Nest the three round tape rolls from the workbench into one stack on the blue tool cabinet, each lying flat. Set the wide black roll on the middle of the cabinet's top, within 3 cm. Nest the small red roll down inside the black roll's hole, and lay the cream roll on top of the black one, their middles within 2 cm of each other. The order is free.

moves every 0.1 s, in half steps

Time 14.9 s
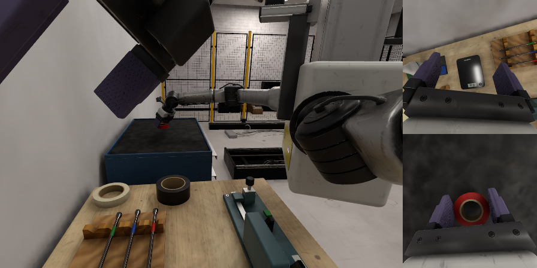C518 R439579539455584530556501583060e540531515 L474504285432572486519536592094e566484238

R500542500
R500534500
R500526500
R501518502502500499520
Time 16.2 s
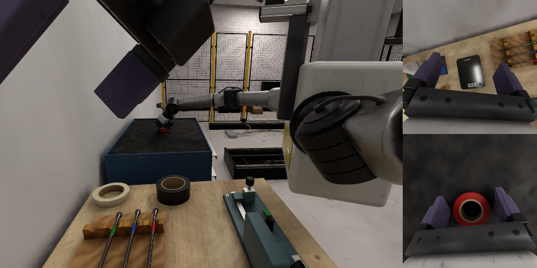C518 R439586539455584531556500583080e540535514 L474504284432572486519536592094e566484238

R502458495e506474506
R505448479
R511456455500498500465
R519474425501494502500
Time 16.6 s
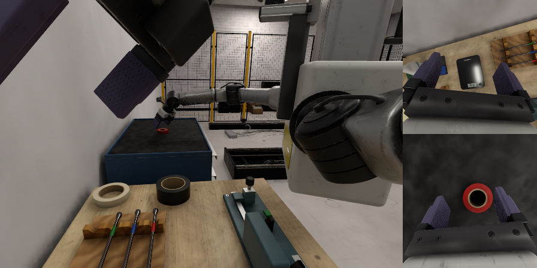C518 R441576533454584530555500583080e542530516 L474504285432572486519536592094e566484238

R525494404503492503500
R527504392503492503500
R526504390501492502500
R525504389501492502500e505498502
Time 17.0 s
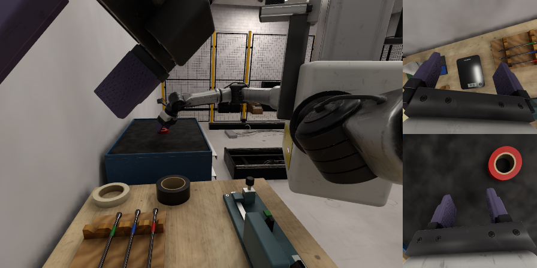C518 R446576511451582529551500586052e547529518 L474504285432572486519536592094e566484238

R527506388501492504500e500498500
R528506390501490504500e495500498
R528504390501490504500
R525504389501488504500
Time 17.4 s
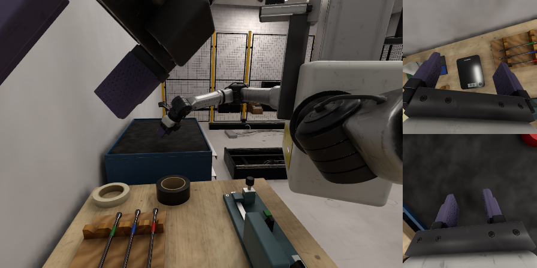C518 R452577488446580527545500589045e546529518 L474504285432572486519536592094e566484238

R525504387501488504500
R526504390501490504500e469506484
R526502390501490504500e463506480
R526502390502488506500e456508473
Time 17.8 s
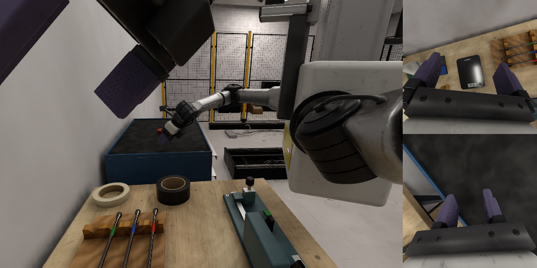C518 R457577464441578524537500593045e540531514 L474504285432572486519536592094e566484238

R525504389502488506500e450510467
R528506390501488504500e446510462
R527502388501490504500
R526504390501490504500
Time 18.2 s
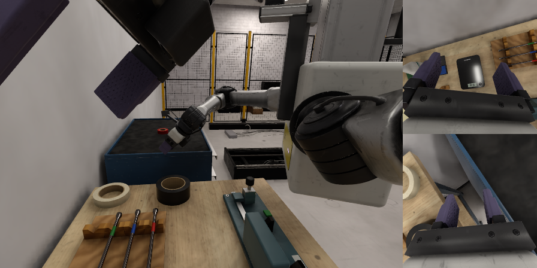C518 R463578441437575520530500595045e529533507 L474504285432572486519536592094e566484238

R525504389499490504500
R528502390499490504500e436512434
R528502390501490504500
R526502390501490504500
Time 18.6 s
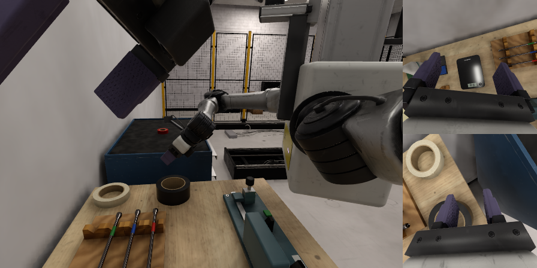C518 R469578418433573516523500597045e515536493 L474504285432572486518536592094e566484238

R528504390501492504500
R526504397501492504500e445510407
R525502404501494504500e446476409
R519502418499494503500e453448417
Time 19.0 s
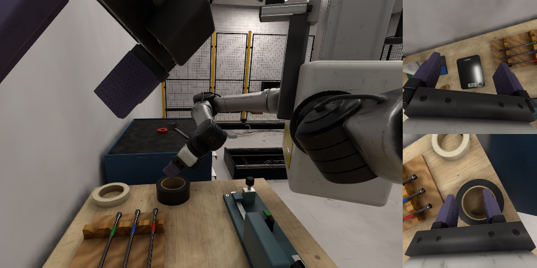C518 R474579397430571513518500598045e503537474 L474504284432572486518536592094e566484238

R515502435e466460429
R510502464500498500500
R505500485
hold
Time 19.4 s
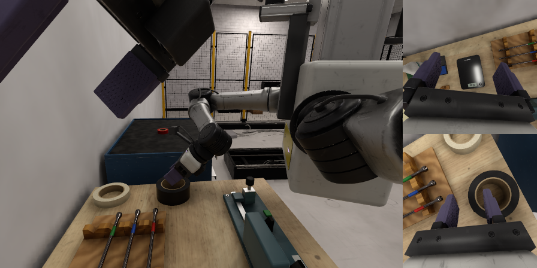C518 R476579390430570512517500599045e498532464 L474504284432572486519536592094e566484238

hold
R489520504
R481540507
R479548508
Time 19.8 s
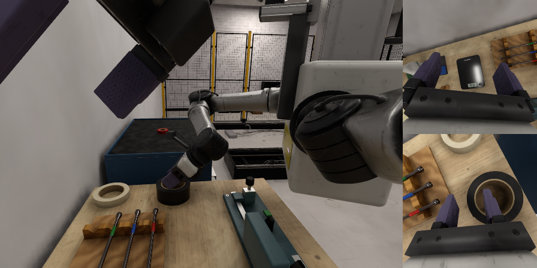C518 R473585391430570512517500599045e499535465 L474504285432572486519536592094e566484238

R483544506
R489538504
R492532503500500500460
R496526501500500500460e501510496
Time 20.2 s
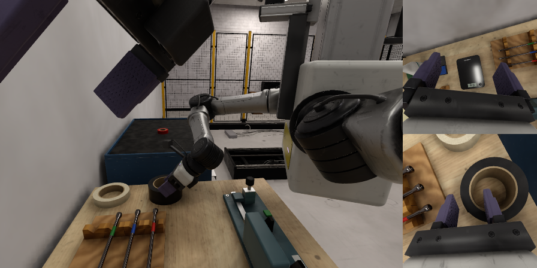C518 R470591392430570512517500599046e499539465 L474504285432572486519536592094e566484238

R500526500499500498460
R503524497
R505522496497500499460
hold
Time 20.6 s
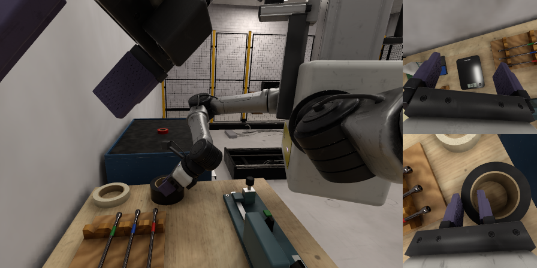C518 R470592392429570513516499599027e499539465 L473504285432572486518536592094e566484238

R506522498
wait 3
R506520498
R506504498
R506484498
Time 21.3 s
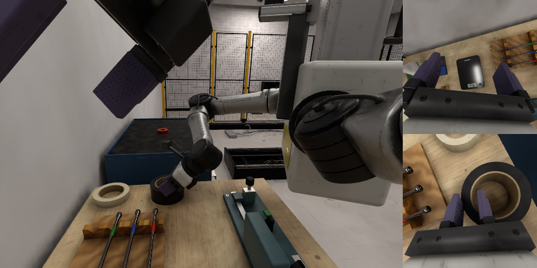C518 R470592392430570512516499599027e499539465 L474504285432572486519536592094e566484238

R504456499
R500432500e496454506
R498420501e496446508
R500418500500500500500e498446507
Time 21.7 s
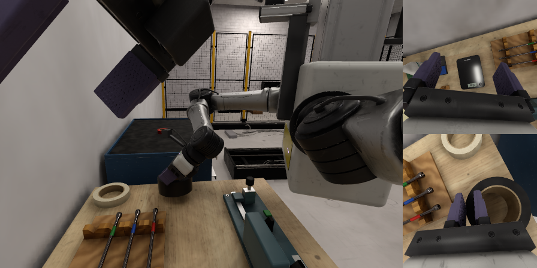C518 R470580392430570512517500599017e499532466 L474504285432572486519536592094e566484238

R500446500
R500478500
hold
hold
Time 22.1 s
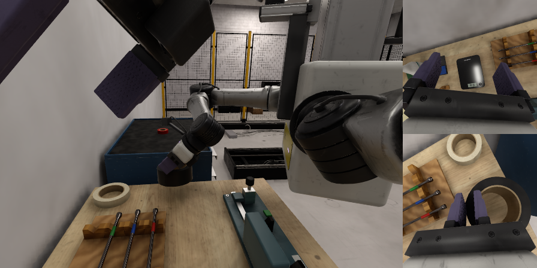C518 R470573392430570512517500599017e499527467 L474504285432572486519536592094e566484238

R500520500
R500538500
R500548500
R500544500
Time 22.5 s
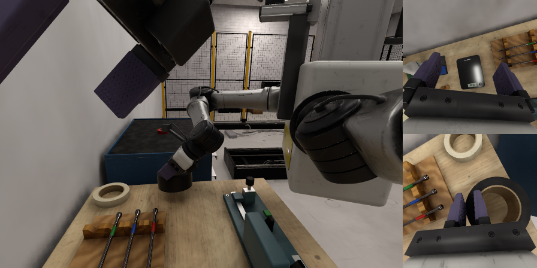C518 R470579392430570512517500599017e499532466 L474504285432572486519536592094e566484238

R500540500
R502534499
R500528500
R501524502
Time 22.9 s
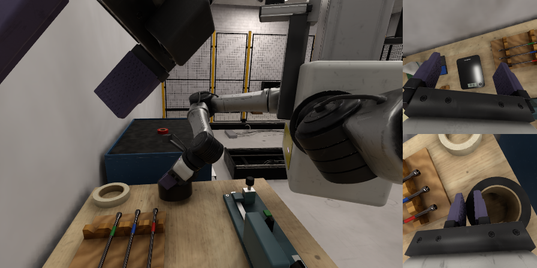C518 R470587392430570512517500599017e499537466 L474504284432572486519536592094e566484238

R500518500
R500516500500500500529e499504498
hold
hold
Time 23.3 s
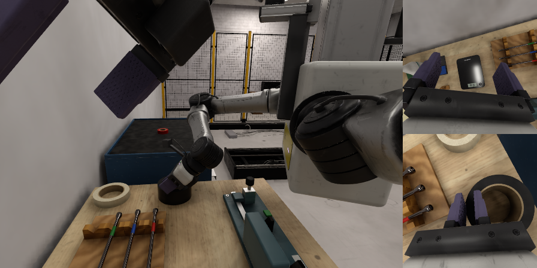C518 R470590392430570512517500599017e499538465 L474504284432572486519536592094e566484238

hold
hold
hold
hold
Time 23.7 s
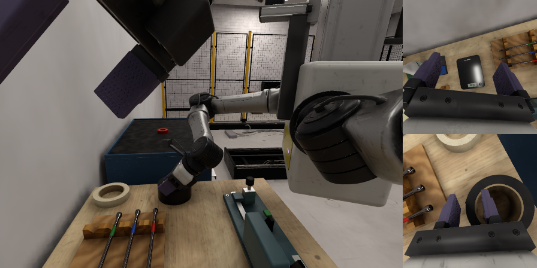C518 R470590392430570512517500599044e499538465 L474504285432572486519536592094e566484238

hold
hold
hold
R503512501
R505520502500500500460
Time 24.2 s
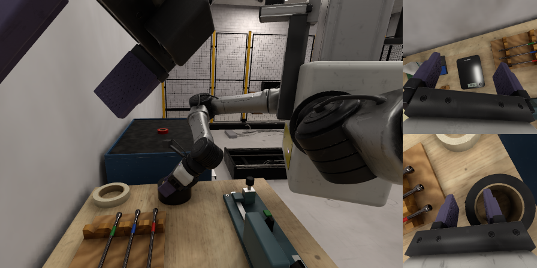C518 R470592392430570512517500599046e499538465 L474504285432572486519536592094e566484238

R507522502500500500460
R505518502500500500460
R503510501
R500504500500500500460
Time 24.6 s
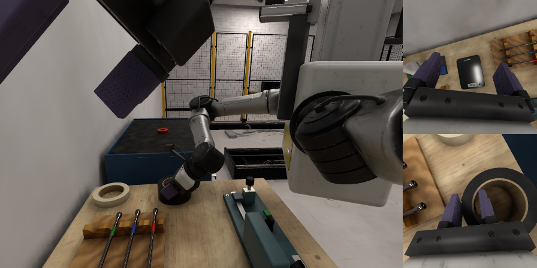C518 R471595392430570512517500599027e500541466 L474504285432572486519536592094e566484238

R500500500
hold
hold
R500486500
R500472500
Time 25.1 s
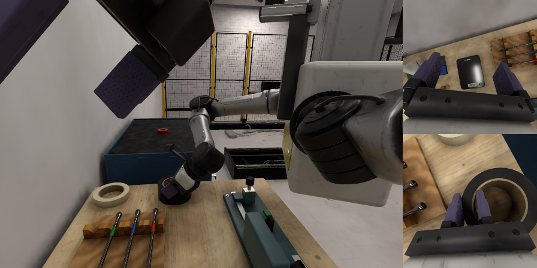C518 R472594392430570512517500599024e500541466 L474504284432572486519536592094e566484238

R500456500
R500450500502500499500e496466499
R500444500e496460499
R498446501e497460503
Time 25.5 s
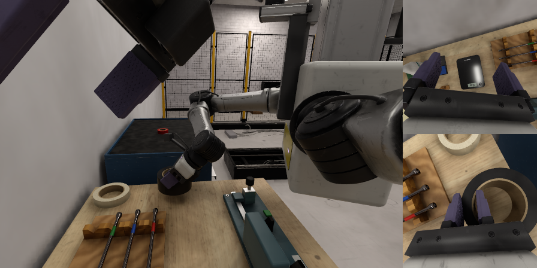C518 R472584392430571512517500599024e499534466 L474504284432572486519536592094e566484238

R500464500
hold
hold
hold
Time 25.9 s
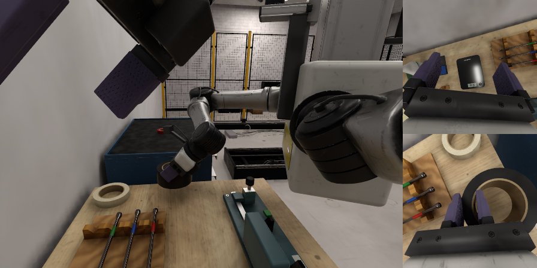C518 R472579392430571512517500599024e499531467 L474504284432572486519536592094e566484238

R490490531
R481480564500502500500
R474472592500506500500
R472472599502506499500e544466586
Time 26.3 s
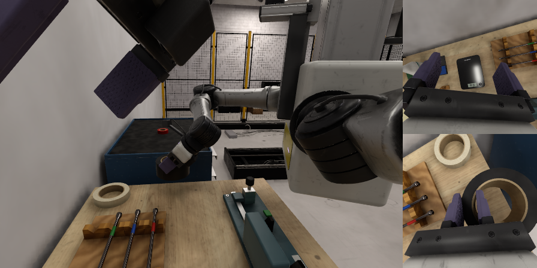C518 R468576403430571513519500598024e504529477 L474504285432572486519536592094e566484238

R471470602502506499500
R470468605502508499500
R471474606500508500500
R471480606500508500500e561480569
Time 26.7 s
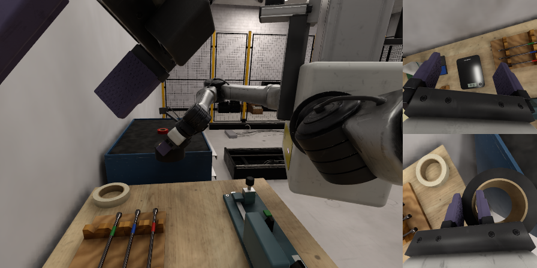C518 R462570425431571516523500597024e516523495 L474504285432572486519536592094e566484238

R471488608501510502500e561482561
R470492609503510501500
R471498608502510499500
R470494609500510500500
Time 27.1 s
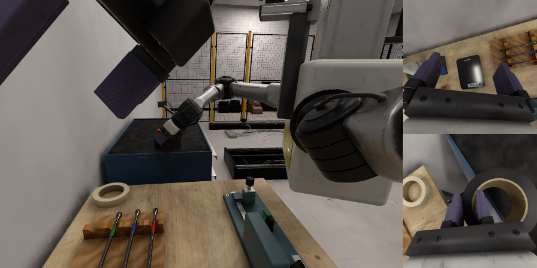C518 R456569448432571521530500595024e528521507 L474504285432572486519536592094e566484238

R470496609500510500500
R470496609502510499500e548492532
R471494608502510499500e541492525
R471494608500510500500e538498522
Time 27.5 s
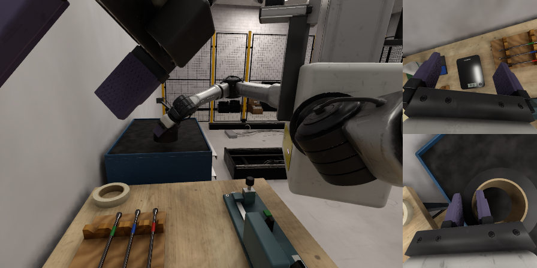C518 R450568471434571526536499593024e539521514 L474505285432572486519536592094e566484238

R471494608501510502500e532496518
R471498606503508501500
R471494606502508499500
R470494609500510500500
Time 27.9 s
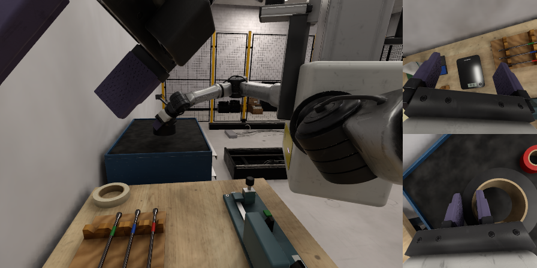C518 R444568493436571530542500591024e544521517 L474504284432572486519536592094e566484238

R470496609500508500500
R471498606502508499500e500498500
R473498601502506499500e495500498
R474500592501506502500e492502496
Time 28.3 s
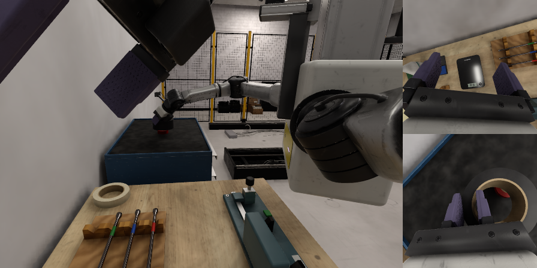C518 R437567516438571533547500588024e545521517 L474504284432572486519536592094e566484238

R480506580e492506496
R482510562502504499500
R489508534
hold
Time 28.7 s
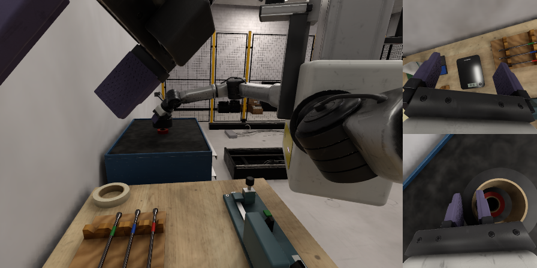C518 R434569529439571535549500587024e543523516 L474504285432572486519536592094e566484238

R499498498
hold
R499502498
R499516498500500500500
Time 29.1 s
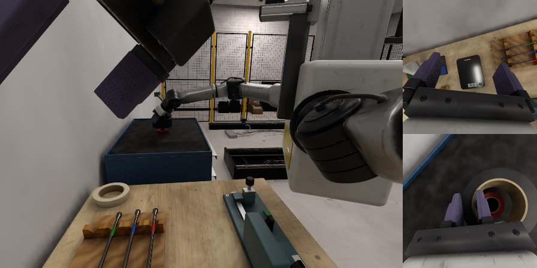C518 R434569529439571535549500587024e543523516 L474504285432572486519536592094e566484238

R500530500
R500534500
R502530499
R500524500
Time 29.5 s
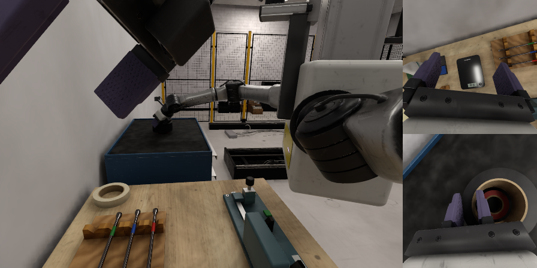C518 R434576529439571535549500587024e542526516 L474504284432572486519536592094e566484238

R500520500
R500516500
R500512500500500500522
hold
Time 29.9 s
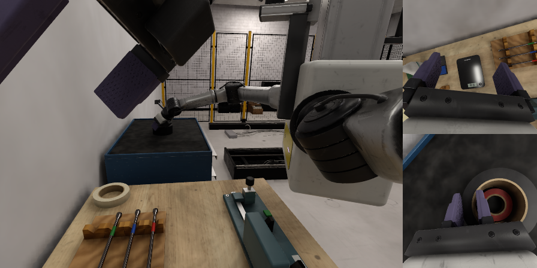C518 R434579529438571535549500587024e542528516 L474504284432572486519536592094e566484238

hold
hold
hold
hold
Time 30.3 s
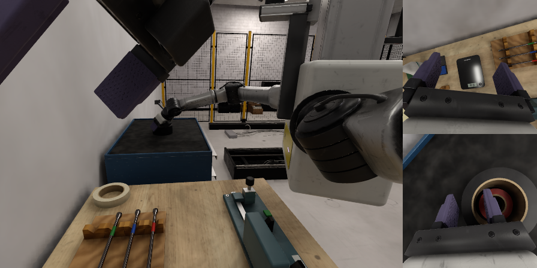C518 R434580529438571535549500587046e542528516 L474504285432572486519536592094e566484238

hold
hold
R500478500
R501456496
R499444481500498500500e505470502 Le501500502
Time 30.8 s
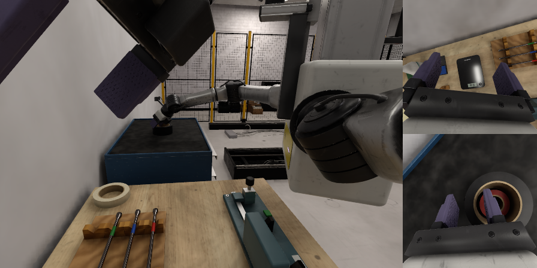C518 R434574528438571535549500587046e542526516 L474504285432572486519536592094e566484238

R498452458500494500500e500470500
R494476426500490500500
R491502399500488500500
R490514384501484502500
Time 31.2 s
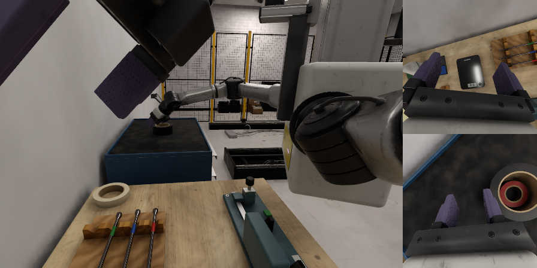C518 R433570512436570531543500590046e541522515 L474504285432572486519536592094e566484238

R491516382501482502500
R491516382500480500500e470504483
R491516382500478500500e466498478
R488516381499478503500
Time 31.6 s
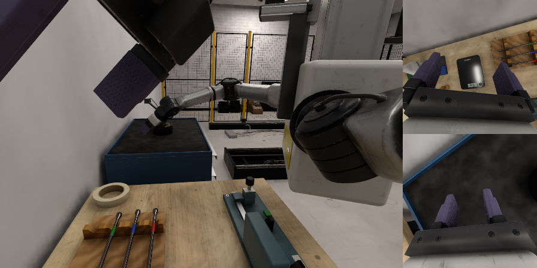C518 R431573487431570521529500596046e535523512 L474505285432572486519536592094e566483238

R491518382499478503500
R492512384501476502500
R491516382501476502500e458508466
R491516382501476502500e454506461
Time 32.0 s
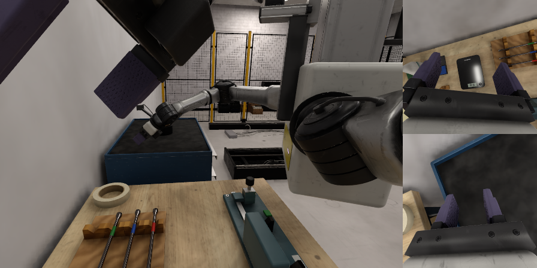C518 R429576462428568509512500599046e527526506 L474504285432572486519536592094e566484238

R491516382498478501500e456508461
R494516383498478501500e455512457
R494516383501478502500e455518453
R492514384501480502500e453516447
